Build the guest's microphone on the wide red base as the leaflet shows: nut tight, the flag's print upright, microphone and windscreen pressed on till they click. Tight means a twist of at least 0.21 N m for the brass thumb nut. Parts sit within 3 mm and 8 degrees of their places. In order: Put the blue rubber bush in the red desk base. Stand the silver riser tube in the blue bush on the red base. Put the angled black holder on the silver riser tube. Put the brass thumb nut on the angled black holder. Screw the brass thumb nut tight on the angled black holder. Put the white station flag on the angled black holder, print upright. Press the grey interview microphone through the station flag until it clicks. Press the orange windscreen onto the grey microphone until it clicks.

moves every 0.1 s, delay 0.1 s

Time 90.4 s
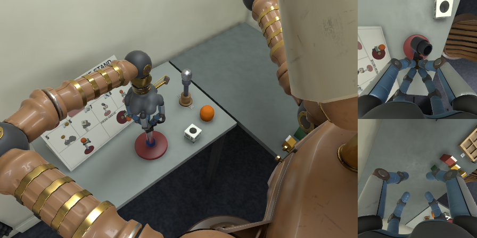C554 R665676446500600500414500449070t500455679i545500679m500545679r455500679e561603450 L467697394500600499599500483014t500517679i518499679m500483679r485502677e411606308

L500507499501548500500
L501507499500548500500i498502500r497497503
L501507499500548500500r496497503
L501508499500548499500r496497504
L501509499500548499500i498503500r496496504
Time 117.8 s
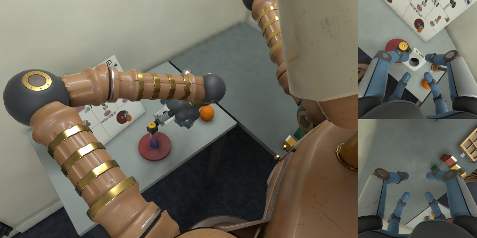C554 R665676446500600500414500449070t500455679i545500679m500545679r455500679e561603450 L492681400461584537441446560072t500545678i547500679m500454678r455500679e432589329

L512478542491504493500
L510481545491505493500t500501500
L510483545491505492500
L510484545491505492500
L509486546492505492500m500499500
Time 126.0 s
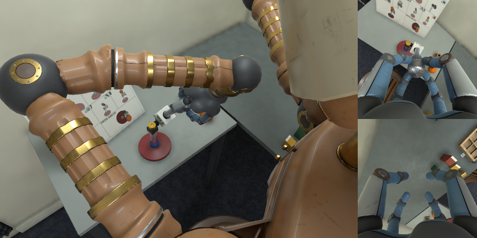C554 R664676446500600500414500449070t500455679i545500679m500545679r455500679e561603450 L502659383458582539461445574042t500529678i533500678m500468678r472500678e433582326

L495509503
L494511504
L493515506
L490520508
L488523510
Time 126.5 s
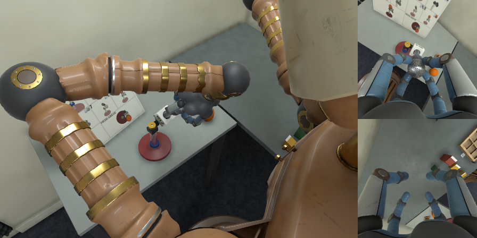C554 R665676446500600500414500449070t500455679i545500679m500545679r455500679e561603450 L498667387458582539461445574042t500529678i533500678m499468678r472500678e431587327

L487523510
L488521509
L492515506
L495509503
L496506502
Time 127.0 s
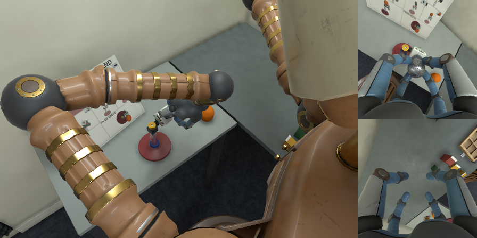C554 R665676446500600500414500449070t500455679i545500679m500545679r455500679e561603450 L492678392458582539461445574042t500529678i533499678m499468678r471500678e428594327

L496505502
L496505502
L497504501
L498502500
hold
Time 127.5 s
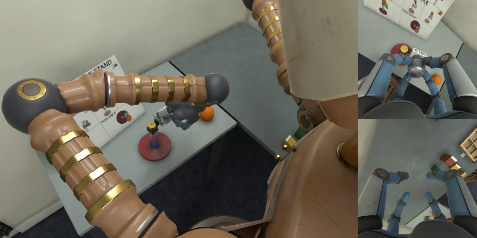C554 R665676446500600500414500449070t500455679i545500679m500545679r455500679e561603450 L491681394458582539461445574042t500529678i532499678m499468678r471500678e428596327

hold
L498499499
L499498498
L499497498
L500496497t499483491i474501487m502529485r528498485
hold
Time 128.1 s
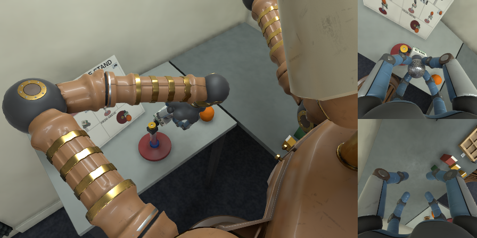C554 R665676446500600500414500449070t500455679i545500679m500545679r455500679e561603450 L491681394458582539461445574042t500529678i532499678m498467678r471500679e428596327

Lt499483491r529498484
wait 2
L500498498
L500499498
L499500498
L498502499
hold
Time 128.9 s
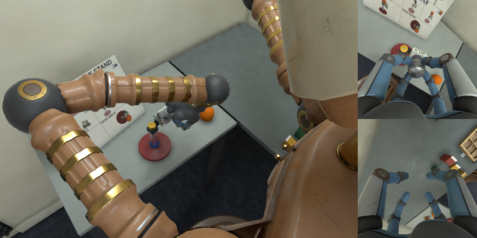C554 R665676446500600500414500449070t500455679i545500679m500545679r455500679e561603450 L491681394458582540461445574042t500529678i532499678m499468678r471500678e428596327

hold
Lt499483491i474501487
Lt499483491
Lt499483491
L499500498t499483491
L499499498t499483491
L500498497t499483491
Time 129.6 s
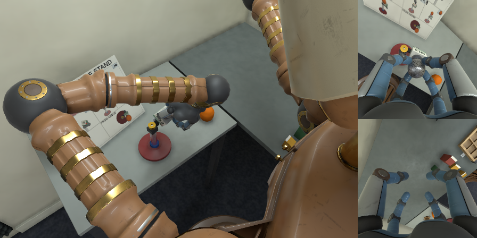C554 R665676446500600500414500449070t500455679i545500679m500545679r455500679e561603450 L491681394458582539461445574042t500529678i532499678m499468678r471500679e428596327

L500497497t499483491i474502487
L500497497t499483491
Lt498483491r529497483
Lt498483491
Lt498483491m502529485
L500498497t499487493i481501491m502522489r523498488
Lt500496498i493500498m501508497r508499497
Lt500501500i501500500m500499500r499500500
L499499498t500501500i501500500m500499500r499500500
L500497497t500501500i502500500m500499500r499500500
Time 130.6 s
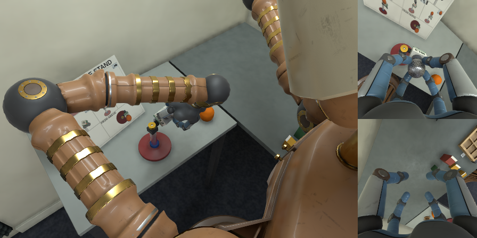C554 R665676446500600500414500449070t500455679i545500679m500545679r455500679e561603450 L491681393458582540461444573046t500531678i534499678m498465679r468500679e428596327

L506487492t500502500i502500500m500499500r499500500
L513477488t500506500i506500500m501495500r494500499
L525472486498499498500t500512500i511501500m501489499r487500498
L534474489496499496500t500517501i516501501m501484500r483500500
L540491500494500494500t500517500i517501500m501484500r482500500
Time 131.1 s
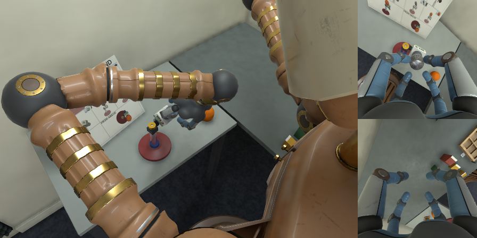C554 R664676446500600500414500449070t500455679i545500679m500545679r455500679e561603450 L499671388460583538459447574062t500540678i541499678m499458678r460500678e432590329

L543511511493499492500t500512500i511500500
L540524520492499491500t500506500
L534529524492499491500
L528530528493499491500
L523530532494500491500
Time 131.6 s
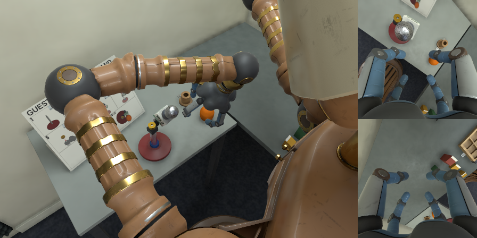C554 R665676446500600500414500449070t500455679i545500679m500545679r455500679e561603450 L520681397472593524451465580090t500555679i555500679m500445679r445500679e445604344

L517530537494500491500
L512529540494499490500
L508528542494499490500
L505529543494500491500
L504532540495500491500
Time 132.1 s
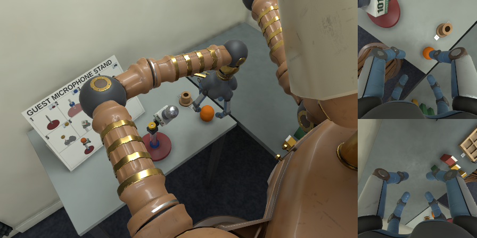C554 R664676446500600500414500449070t500455679i545500679m500545679r455500679e561603450 L529698419488599509446486583090t500555679i555500679m500445679r445500679e455620352

L502533535495499492500
L501529523496499494500
L500523511499500495500
L499512503501500497500
hold
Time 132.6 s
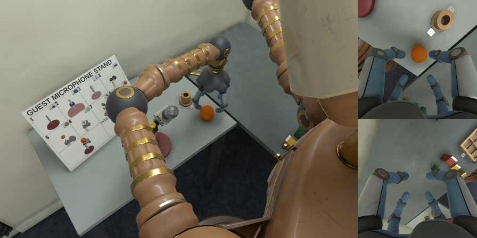C554 R665676446500600500414500449070t500455679i545500679m500545679r455500679e561602450 L531714433500600499444501583090t500555679i555500679m500445679r445500679e463631354

hold
hold
hold
hold
L499508500
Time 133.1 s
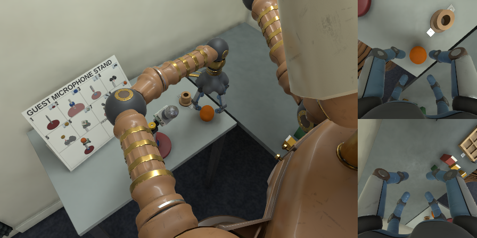C554 R665676446500600500414500449070t500455679i545500679m500545679r455500679e561603450 L531714433500600500444500583090t500555679i555500679m500445679r445500679e462631354

L498518501
L498524501
L499525500
L500524499
L500521499
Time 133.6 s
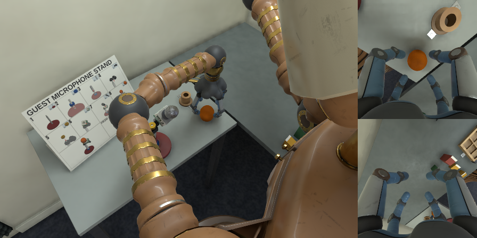C554 R665676446500600500414500449070t500455679i545500679m500545679r455500679e561603450 L530725434500600500444500583090t500555679i555500679m500445679r445500679e464638354

L500517498
L501511498
hold
L500500498
hold
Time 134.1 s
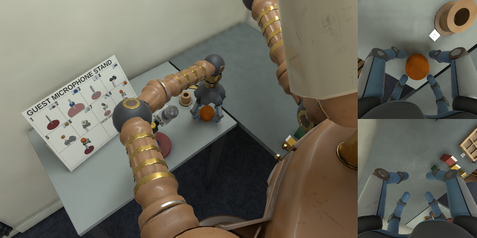C554 R665676446500600500414500449070t500455679i545500679m500545679r455500679e561602450 L530732434500600500444500583090t500555679i555500679m500445679r445500679e465641354

hold
L500499499t500498500i498500500m500503500r502500500
Lt500496500i496500500m500505500r504500500
Lt500496500i496500500r504500500
Lt500496500i496500500m500505500r504500500
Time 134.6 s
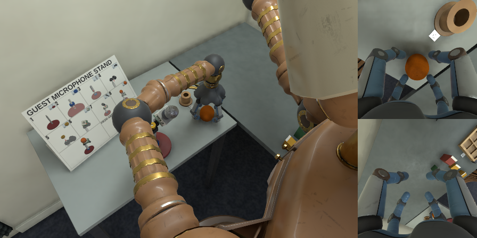C554 R665676446500600500414500449070t500455679i545500679m500545679r455500679e561602450 L530732434500600500444500583083t500551679i552500679m500449679r448500679e465641354

Lt500496500i496500500m500505500r504500500
Lt500496500i496500500m500505500r504500500
Lt500496500i496500500m500505500r504500500
Lt500496500i496500500m500505500r504500500
Lt500496500i496500500m500505500r504500500
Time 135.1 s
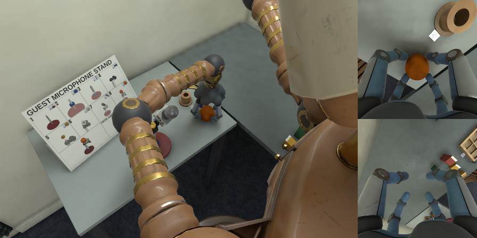C554 R665676446500600500414500449070t500455679i545500679m500545679r455500679e561602450 L530732434500600500444500583070t500545679i546500679m500456679r454500678e465641354

Lt500496500i496500500m500505500r504500500
Lt500496500i496500500m500505500r504500500
Lt500496500i496500500m500505500r504500500
Lt500501500i496500500m500499500r504500500
Li496500500m500499499r504500500
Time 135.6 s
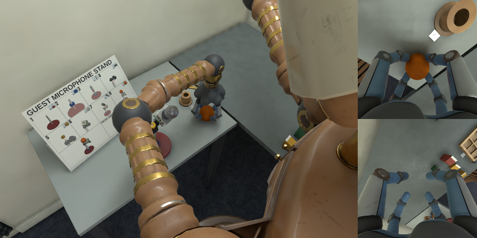C554 R665676446500600500414500449070t500455679i545500679m500545679r455500679e561602450 L530732434500600500444500583065t500543679i541500679m500459679r459500679e465641354

L500498499i501500500r504500500
Lt500493498i493500497m500510497r507500497
L500496498t500487496i484500494m500519494r515500494
L500486498500500501500t500483494i477500491m500525491r521500491
L500474497501500502500i478500491m500523491
L499462493503500503500r520500491
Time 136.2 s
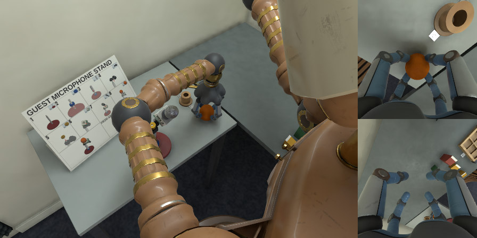C554 R664676446500600500414500449070t500455679i545500679m500545679r455500679e561602450 L530728434499600500444499583060t500540678i540500678m499461678r462500678e464637354

L496455488505501505500
L493453484506501507500
L492455480506501507500e484472493
L490457476505501507500
L488460473505501507500
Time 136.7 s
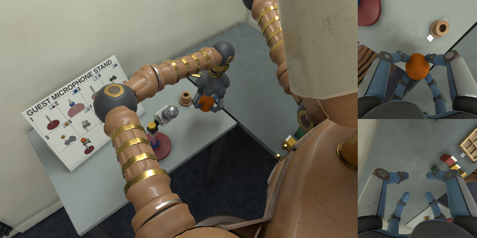C554 R665676446500600500414500449070t500455679i545500679m500545679r455500679e561602450 L526704426489599512446484583060t500540678i540500678m499461678r462500678e453620351

L488462470505500507500
L486463468505500507500
L485465466505501507500
L485467465505501508500
L485468464505501508500
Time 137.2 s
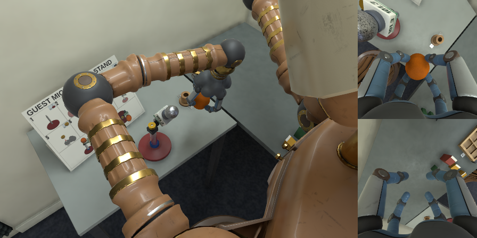C554 R665676446500600500414500449070t500455679i545500679m500545679r455500679e561602450 L518683410476594524451467581060t500540678i540500678m499461678r462500678e443603342

L484469464505500507500
L481470464505500507500
L480472464505500508500
L479476465504500508500
L478482470504500507500
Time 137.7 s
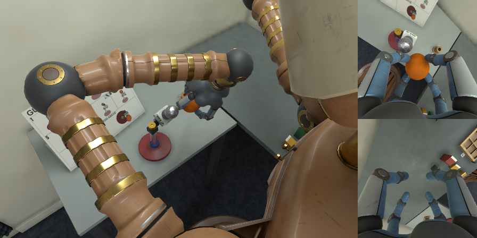C554 R664676446500600500414500449070t500455679i545500679m500545679r455500679e561602450 L507667391464586536458451576060t500540678i540500678m500461678r462500678e435588331

L480494482503500505500
L485504493502500503500
L492505498
hold
L501499499499500501500i479499492m501523490r519501492
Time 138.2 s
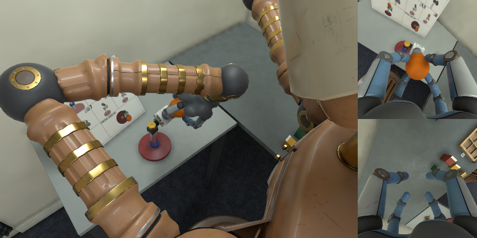C554 R664676446500600500414500449070t500455679i545500679m500545679r455500679e561602450 L499665385459582540461445574060t500540678i540500678m500461678r462500678e431585326

L501499498
hold
hold
hold
L497506500501500500500
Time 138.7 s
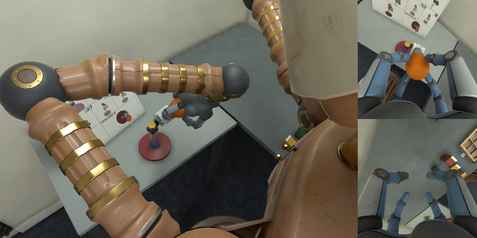C554 R665676446500600500414500449070t500455679i545500679m500545679r455500679e561602450 L499665385459582539462445574060t500540678i540500678m500462678r462500678e431585327

L494513502
L493514503
L493513504
L493515505
L492515506
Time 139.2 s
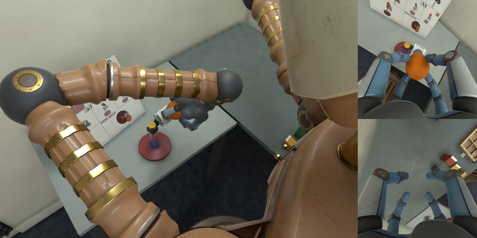C554 R664676446500600500414500449070t500455679i545500679m500545679r455500679e561602450 L496672388459582540462445574060t500540678i540500678m500462678r462500678e429590327

L493513505
L494511503
L495508501
L496506501
L496506501i480498491r519502492
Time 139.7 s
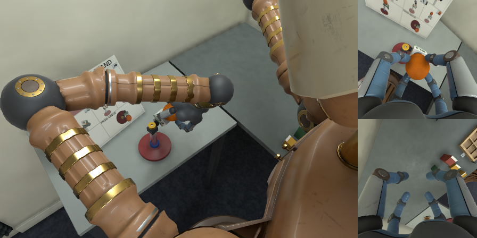C554 R665676446500600500414500449070t500455679i545500679m500545679r455500679e561602450 L493679391459582540462444574060t500540678i539500678m499462678r462500678e428594327

L496506501
L497504500
hold
hold
L498502498
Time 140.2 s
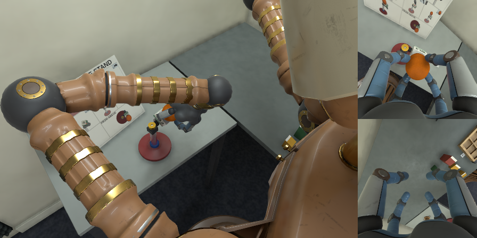C554 R665676446500600500414500449070t500455679i545500679m500545679r455500679e561602450 L492680392459581541462444574059t500541678i539500678m499462678r461501678e428594327

L499501498
L499500497
L500499497
L500499497
hold
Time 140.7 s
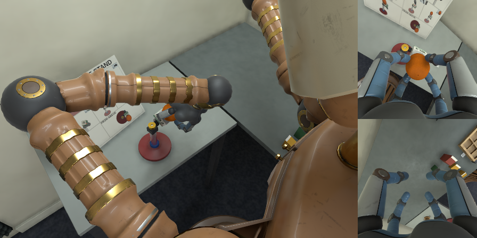C554 R664676446500600500414500449070t500455679i545500679m500545679r455500679e561602450 L492680392459582540462444574059t500541679i539500678m499462678r461501678e428594327

hold
Lt500492497i490499497m501512496r510500497
L499500497t500500499i499500500m500501500r501500500
Lt500501500i501500500m500499500r499500500
L500498497t500501500i502500500m500498500r499500500
L505489493t500501500i502499500m500498500r499500500
L511477488t500502500i503499500m501497500r498500500
L516466483t500508500i509500500m501490500r491499499
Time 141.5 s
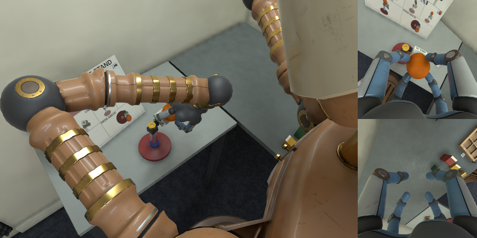C554 R664676446500600500414500449070t500455679i545500679m500545679r455500679e561602450 L494675389459582540462444574066t500544679i542500678m498459679r458501679e429591326

L518460481t500510500i511500500m501488500r489499500
L517458484m501490500
L514461487i506500500m501494500
L508474492r498500500
L502487497
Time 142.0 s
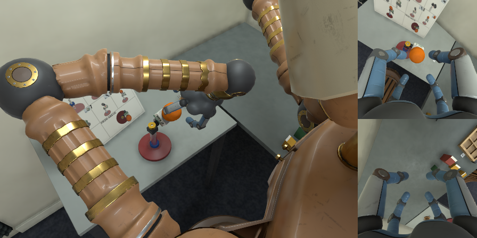C554 R665676446500600500414500449070t500455679i545500679m500545679r455500679e561602450 L502655382459582541462444574088t500554679i553500678m500447679r447500679e432580325

L499495499r499500500
hold
L501499498
hold
hold
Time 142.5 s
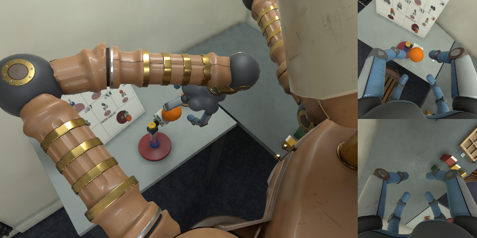C554 R664676446500600500414500449070t500455679i545500679m500545679r455500679e561602450 L502654382459582540462444574088t500554679i554500678m500447679r447500679e433579324

hold
L497509502t500495500i496500500m500505500r505500500
L493520506
L491528509t500495500r505500500
L490532510500499500500t500499500i500500501m500501500r501500500
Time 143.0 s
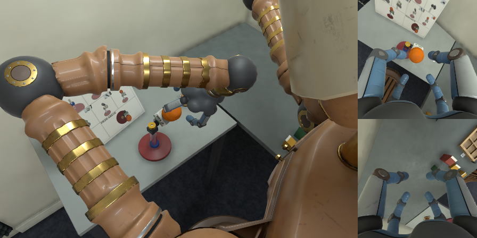C554 R665676446500600500414500449070t500455679i545500679m500545679r455500679e561602450 L500660384459582540462445574080t500550679i551500678m500450679r450500679e431584326

L490530510t500496499i494500499m500506499r506500499
L490525509500500500500t500499500i499500500m500501500r501500500
L490521507t500498499i497500499m500503499r504500499
L491518506t500501501i500500501m500498501r498500501
L492514505
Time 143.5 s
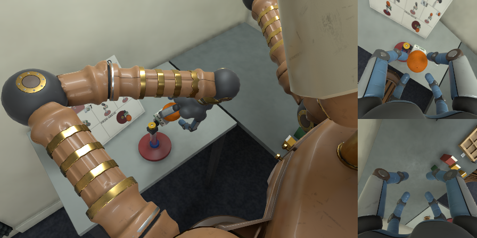C554 R665676446500600500414500449070t500455679i545500679m500545679r455500679e561602450 L494675390458582539461445574074t500547678i548500678m500454678r454500678e429592327

L494511504
L497507502r499500500
hold
hold
hold
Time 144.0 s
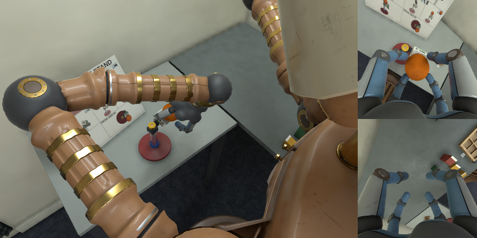C554 R665676446500600500414500449070t500455679i545500679m500545679r455500679e561602450 L492680392458582539461445574076t500548679i548500679m500452679r452500679e428594327

Lt500494500i494500500m500506500r506500500
L499499499
Lt500494500i494500500
Lt500494500i494500500m500506500r506500500
Lt500494500i494500500m500506500r506500500
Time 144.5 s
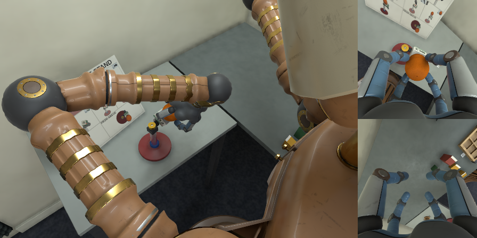C554 R664676446500600500414500449070t500455679i545500679m500545679r455500679e561602450 L492680392458582539461445574063t500540680i541500679m500458680r459500679e428594327

Lt500499500i494500500m500501500r506500500
L500500498t500494497i493500497m500508497r507500497
Lt500487494i482500492m500519492r518500492
Lt500479490i472500486m500529486r528500486
Lt500478490i470499485m500530485r529500485
Lm501530486r529500486
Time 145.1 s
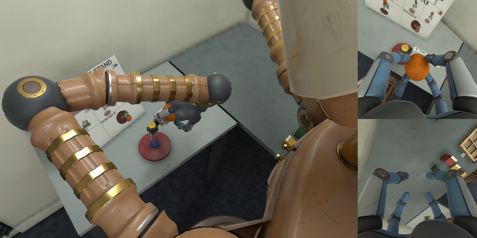C554 R664676446500600500414500449070t500455679i545500679m500545679r455500679e561602450 L492680392458582539461445574059t500538678i538500679m500460678r461500678e428594327

L500500498i471499486
L500501497
L500502497
L499502497499501500500
L499502496499502500500
L500502495
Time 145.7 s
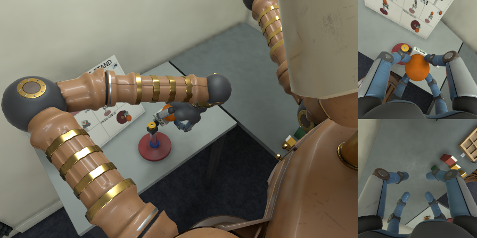C554 R665676446500600500414500449070t500455679i545500679m500545679r455500679e561602450 L492680392459582540462445574059t500539679i538501678m499461678r461501678e428594327

L500502495500501500500
Lm501528487
L499502495499501500500
hold
hold
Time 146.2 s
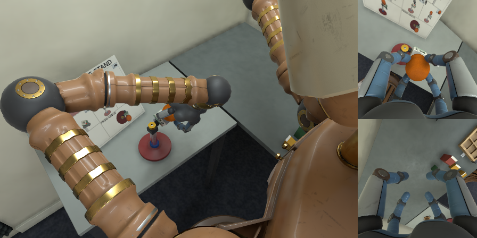C554 R665676446500600500414500449070t500455679i545500679m500545679r455500679e561602450 L492680392459582541463445575059t500539679i538501678m499461678r461501679e427594326

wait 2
L499503496i473498487m503527488
L498504496
L498505495
hold
L497505496
L497505496499501500500
hold
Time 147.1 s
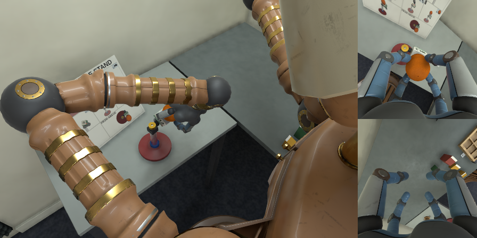C554 R665676446500600500414500449070t500455679i545500679m500545679r455500679e561602450 L492680392459581541464444575059t500540679i538502678m499462678r461502678e427594326

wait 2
L497505495
hold
L497505494i472498487m501528487
L497505494499501500500
hold
L497505494
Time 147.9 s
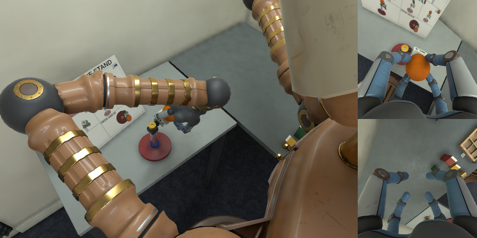C554 R665676446500600500414500449070t500455679i545500679m500545679r455500679e561602450 L492680391460581542465444575059t500540679i537502678m498462678r460502679e427594325

hold
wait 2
L496506495t500474488i468498484m502532484r535498483
L496507495t500473488i467498483m502533483r536498482
L496508495498500499500t500473487i466498482
L495509495
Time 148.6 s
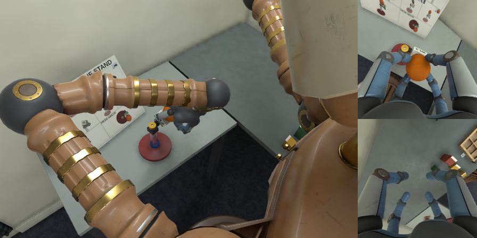C554 R665676446500600500414500449070t500455679i545500679m500545679r455500679e561602450 L492681391460581542466444575058t500541679i537503677m498463677r460503678e426595325

L495509494499500500500t500472487r536497481
Li467497483
L495508494498500500500
hold
L495508494498500499500
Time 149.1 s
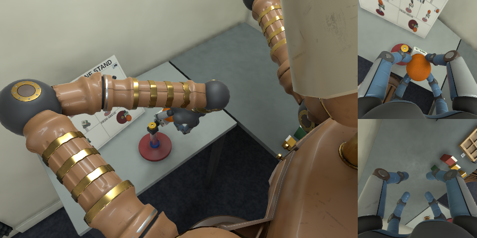C554 R665676446500600500414500449070t500455679i545500679m500545679r455500679e561602450 L492681391460581544467443575058t500541679i537503677m497464677r460504678e426594325

hold
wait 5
L495509494
L495509493498500500500
L495509493498501500500
L495510493497501499500
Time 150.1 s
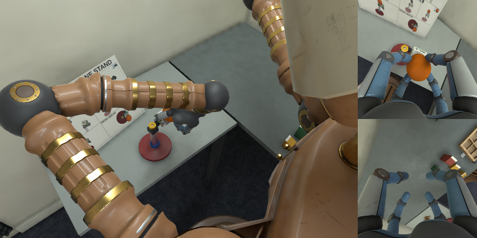C554 R665676446500600500414500449070t500455679i545500679m500545679r455500679e561602450 L492681391461581544468443576058t500542679i536503677m497464677r460504678e425594324

hold
L495510493498500500500
L495510493498501500500
hold
L495509493497500499500
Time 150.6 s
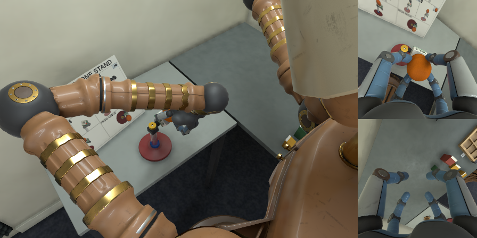C554 R665676446500600500414500449070t500455679i545500679m500545679r455500679e561602450 L492681390462581545470443576058t500542679i536503677m496465677r459505679e425594323

hold
hold
hold
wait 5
L496508495498498499500t500473489i472497487m504527487r534495484
L497506497498497499500t500475490i474497488m504525488r531495486
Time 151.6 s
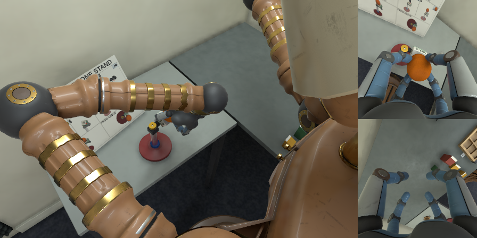C554 R665676446500600500414500449070t500455679i545500679m500545679r455500679e561602450 L492681390462581545470443577058t500542679i536503677m496465677r459505679e424595323

L498504498497497500500t500477491i476496490m504523490r529495488
L498502500498497500500t500478491i477497490m504522490r528496488
L499501501498496500500t500479492i478497491m503521491r526496489
L500500501499496500500t500481492r525498489
L500500501t500482493i478498491m501522491
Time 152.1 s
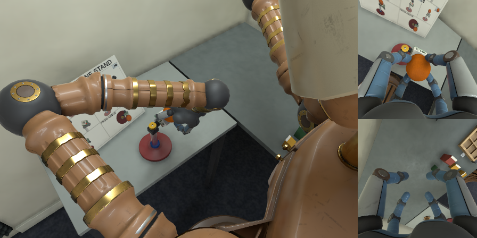C554 R664676446500600500414500449070t500455679i545500679m500545679r455500679e561602450 L492680391460582542466445576059t500540679i537502678m498462678r460501678e427594326

L499500500i478498490r524501490
Lt500483494m500522490r523501491
hold
Lt500484494
L500500499
L500499499
hold
L501498498i478498490m499522490r522502491
